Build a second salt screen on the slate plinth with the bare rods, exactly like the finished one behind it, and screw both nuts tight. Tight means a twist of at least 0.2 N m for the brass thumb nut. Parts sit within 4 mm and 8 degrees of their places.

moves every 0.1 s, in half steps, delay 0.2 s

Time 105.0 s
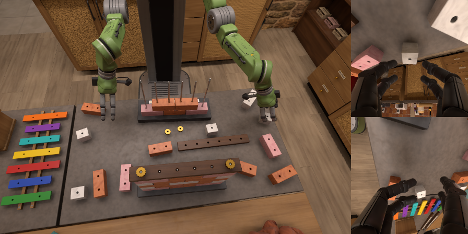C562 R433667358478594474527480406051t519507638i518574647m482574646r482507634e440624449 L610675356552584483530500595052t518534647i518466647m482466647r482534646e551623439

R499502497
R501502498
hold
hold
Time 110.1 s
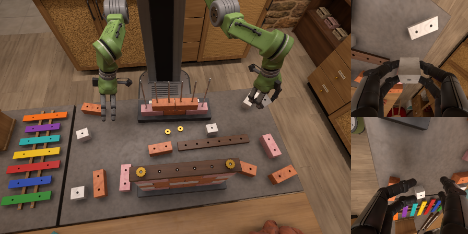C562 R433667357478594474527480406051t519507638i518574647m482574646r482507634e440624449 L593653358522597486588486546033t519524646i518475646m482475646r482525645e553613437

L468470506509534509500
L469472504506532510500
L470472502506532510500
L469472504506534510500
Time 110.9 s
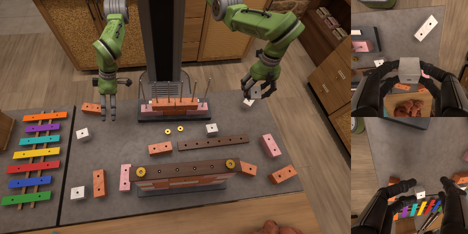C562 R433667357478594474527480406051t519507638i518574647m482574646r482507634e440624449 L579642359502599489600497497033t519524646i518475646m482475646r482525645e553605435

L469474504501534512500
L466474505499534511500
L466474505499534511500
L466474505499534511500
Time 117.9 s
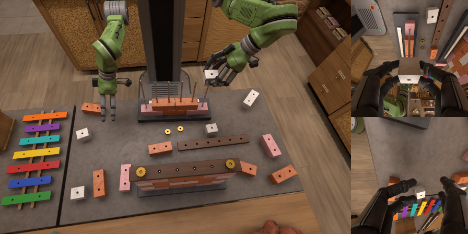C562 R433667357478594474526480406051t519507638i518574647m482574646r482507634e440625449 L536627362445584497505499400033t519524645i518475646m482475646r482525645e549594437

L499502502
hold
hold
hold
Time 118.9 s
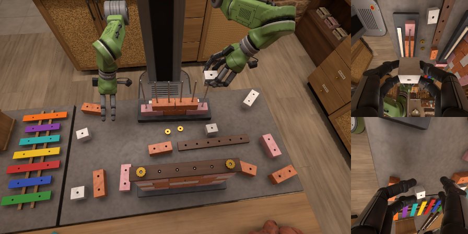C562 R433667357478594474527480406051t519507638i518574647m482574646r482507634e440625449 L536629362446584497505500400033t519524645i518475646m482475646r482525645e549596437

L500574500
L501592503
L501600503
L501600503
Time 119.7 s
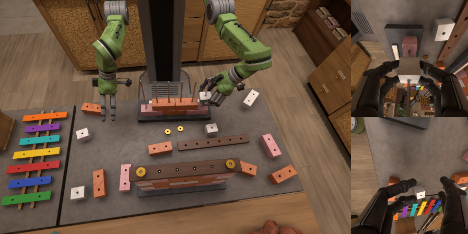C562 R433667357478594474527480406051t519507638i518574647m482574646r482507634e440625449 L536663362446584497505500400033t519524645i518475646m482475646r482525645e548615439

L501518503
L499510502
L499504502
hold
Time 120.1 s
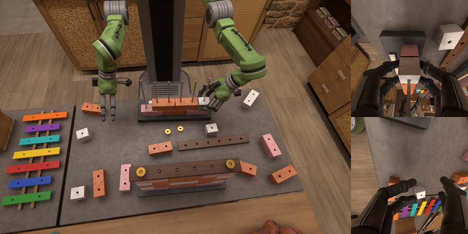C562 R433667357478594474526480406051t519507638i518574647m482574646r482507634e440625449 L536670362446584497505499400033t519524645i518475646m482475646r482525645e548618439

hold
L499500502t500487496i500521493m500520493r500480493
Lt500501500i500501500m500501500r500499500
Li500499500m500499500r500501500
Lt500501500i500499500m500499500r500501500
Lt500501500i500499500m500499500r500501500
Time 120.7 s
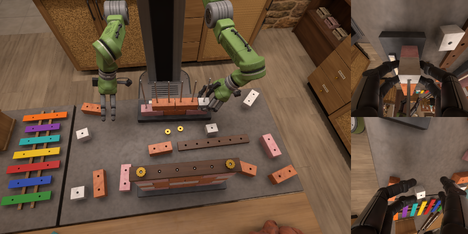C562 R433667357478594474527480406051t519507638i518574647m482574646r482507634e440625449 L536670362446584496505499400038t519526646i518473646m482473646r482527646e548618439

Lt500502500i500498500m500498500r500502500
Lt500505500i500495500m500495500r500505500
hold
Li500497500r500503500
Lt500501501r500501501
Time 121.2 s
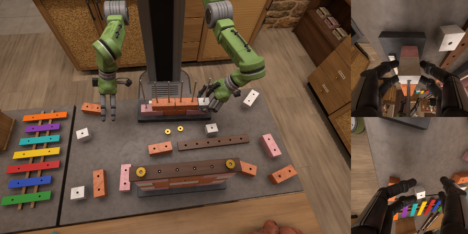C562 R433667357478594474526480406051t519507638i518574647m482574646r482507634e440625449 L536670362446584496505499400046t519531646i518469646m482469646r482531646e548618439

Lt500501501r500501501
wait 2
R480504483503498508500t500466509i500463501m500463502r500459513 L509486505
R459508463503496515500t500459509 L516470504
R445508446504494518500i500469498m500468498 L520462501
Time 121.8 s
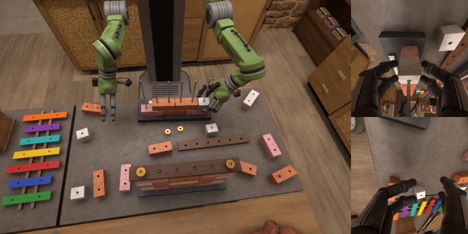C562 R431668356476594474527481406050t519499641i518565649m482566648r482500638e440625447 L536669362446584496505499400049t519532647i518468646m482468646r482533647e548617439

R437508440505492521500r500486501 L521460499
R431508437506492523500 L513472500
R433510438505492525500
R439510443502494522500
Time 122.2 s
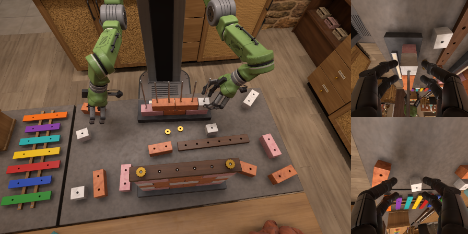C562 R418670343463590477534490406053t519466647i518535647m482534647r482467647e438622434 L540662362446584496506499400049t519532647i518468646m482468646r482533647e550614439

R450510453502494517500
R467514469503494515500
R482518484501496512500
R491514495499498506500
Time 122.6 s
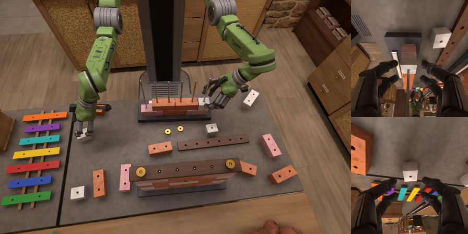C562 R407673333452585479539499408053t519466647i518535647m482534646r482466647e437618423 L540662362446584496505499400049t519532647i518468646m482468646r482533647e550614439

hold
R499498502
hold
hold
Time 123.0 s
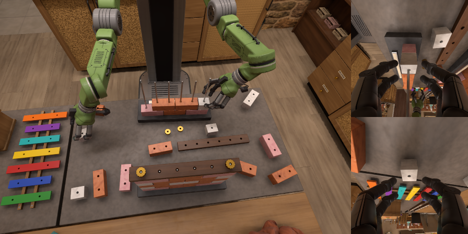C562 R406675332450584479539500408053t519466647i518535647m482534646r482466647e437618422 L540662362446584496505499400049t519532647i518468646m482468646r482533647e550614439

hold
hold
R501496503
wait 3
R498512504
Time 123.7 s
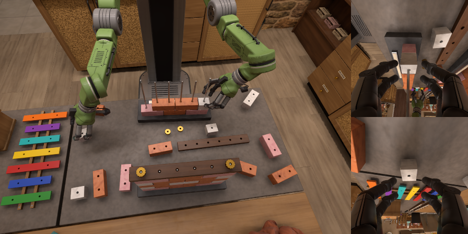C562 R406675332450584478539500408053t519466647i518535647m482534646r482466647e437618423 L540662362446584496505499400049t519532647i518468646m482468646r482533647e550614438

R498524504
R498532504
R499534502
R501536503
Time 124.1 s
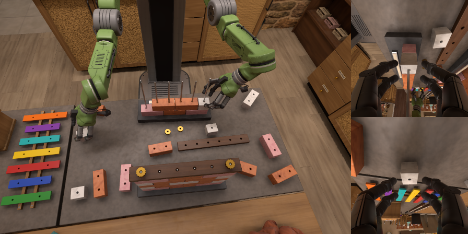C562 R406679332450584479539500408053t519466647i518535647m482534646r482466647e437618422 L540662362446584496505499400049t519532647i518468646m482468646r482533647e550614438

R501534503
R501526503
R501516503
R499504502
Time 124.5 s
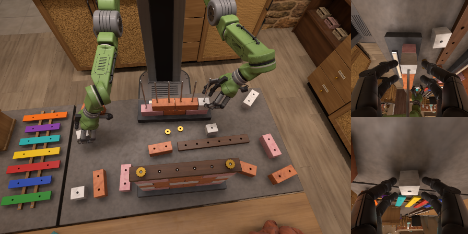C562 R406687332450584479539500408053t519466647i518535647m482534646r482466647e437619421 L540662362446584496505499400049t519532647i518468646m482468646r482533647e550614439

hold
hold
hold
Rt500506500i500494500m500495500r500506500
Rt500511500i500489500m500489500r500511500
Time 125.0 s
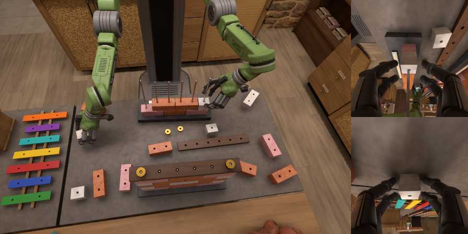C562 R406688332450584479539500408053t519466647i518535647m482534646r482466647e437619421 L540662362446584496505499400049t519532647i518468646m482468646r482533647e550614439

Rt500512500i500488500m500488500r500512500
Rt500504499i500493499m500494499r500506499
Rt500513495i500481493m500481494r500518494
Rt500523490i500466485m500467485r500532485
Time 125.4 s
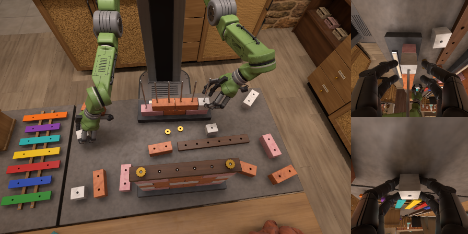C562 R406688332450584479539500408037t519474647i518527647m482527647r482474647e437619421 L540662362446584496505499400049t519532647i518468646m482468646r482533647e550614438

Rt500529487i500460480m500461480r500539480
hold
R501492503m500461481
R499484502
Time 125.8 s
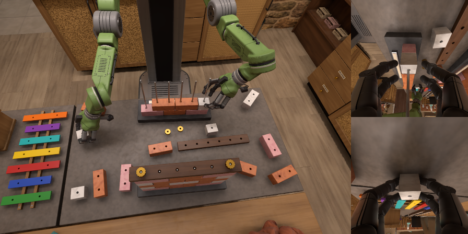C562 R406688332450584479539500408033t519476646i518525646m482525646r482476646e437619421 L540662362446584496505499400049t519532647i518468646m482468646r482533647e550614438

R499472502
R498460504
R500450504
R498440504
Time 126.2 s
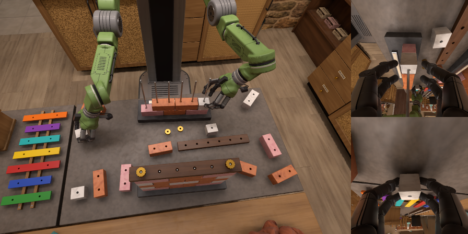C562 R406683332450584478540500408033t519476646i518525646m482525646r482476646e437619422 L540662362446584496505499400049t519532647i518468646m482468646r482533647e550614439

R498452504501500498500
R498476504
hold
hold
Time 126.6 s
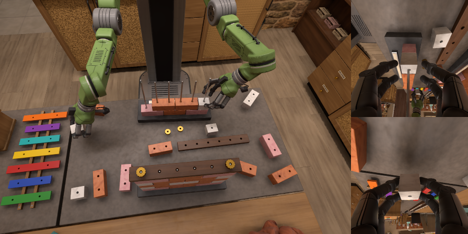C562 R406674332451584478540500408033t519476646i518525646m482525646r482476646e437618423 L540662362446584496505499400049t519532647i518468646m482468646r482533647e550614438

hold
R508486506507488499500
R515474510513478496500
R521466511516472495500
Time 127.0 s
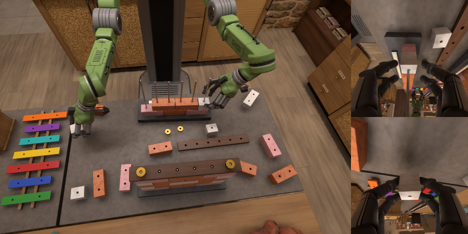C562 R406673333452585479543502410033t519476646i518525646m482525646r482476646e437618423 L540662362446584496505499400049t519532647i518468646m482468646r482533647e550614438

R521468511517472493500
R521470511517472493500
R521470511517472493500e499494497
R523470512516470495500
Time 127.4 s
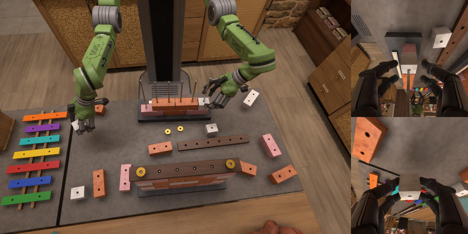C562 R411667335460589480560509421033t519476646i518525646m482525646r482476646e436616424 L540662362446584496505499400049t519532647i518468646m482468646r482533647e550614438

R523468512514470494500
R523468512514470494500
R521468511515470492500
R521470511514470491500
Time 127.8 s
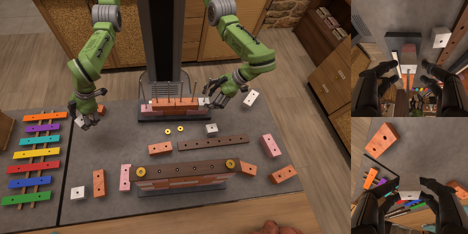C562 R416661337468593482577514438033t519476646i518525646m482525646r482476646e436615425 L540662362446584496505499400049t519532647i518468646m482468646r482533647e550614438

R523472512511470492500
R523472512511468492500
R523472512511468492500
R525470513511468492500
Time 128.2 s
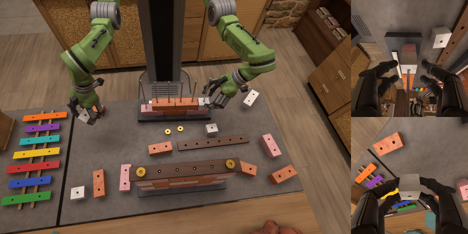C562 R421655339477596484590514459033t519476646i518525646m482525646r482476646e436612425 L540662362446584496505499400049t519532647i518468646m482468646r482533647e550614438

R528470512511468492500
R526470511509466491500
R525472513507466490500
R525472513507468490500
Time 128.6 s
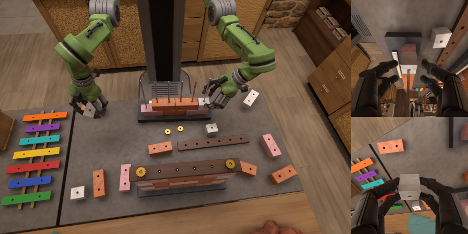C562 R427650341487598487598511483033t519476646i518525646m482525646r482476646e436609424 L540662362446584496505499400049t519532647i518468646m482468646r482533647e550614438

R525470513507468490500
R525470513506466492500
R524472515505466491500
R527472514504466488500
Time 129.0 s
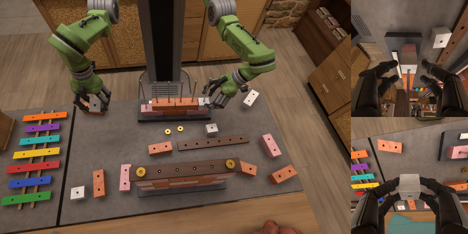C562 R433644343496599489600505508033t519476646i518525646m482525646r482476646e436605424 L540662362446584496505499400049t519532647i518468646m482468646r482533647e550614438

R527474514504466488500
R528474512503466490500
R528472512501466489500
R528472512501466489500
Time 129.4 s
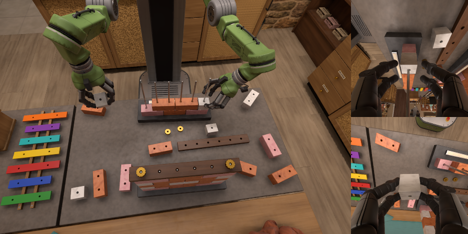C562 R439639346506599491594497533033t519476646i518525646m482525646r482476646e436602424 L540662362446584496505499400049t519532647i518468646m482468646r482533647e550614438

R527474514499466488500
R526474516499466488500
R526474516499466488500e500478500
R527474514497468489500
